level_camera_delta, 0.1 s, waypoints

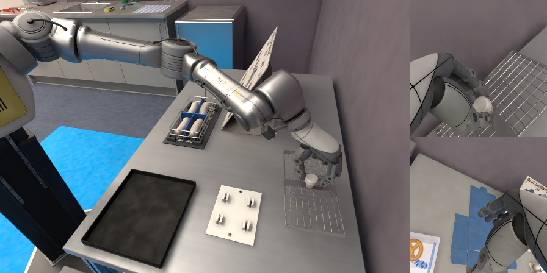R -369 325 43, 0 100 0, 79 0 -62, 104, tips 9 -10 133, 25 112 135, 7 113 135, -11 113 131. L 228 471 397, 1 100 0, -89 1 46, 21, tips 15 -31 134, 26 -68 136, 7 -68 136, -11 -47 60. Base. Camera 583, -4 63 77, 100 7 0

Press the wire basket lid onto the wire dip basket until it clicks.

R500500501500500500500 L458478522500499501485t501483495i499508498m500509497r500500500 B500500499
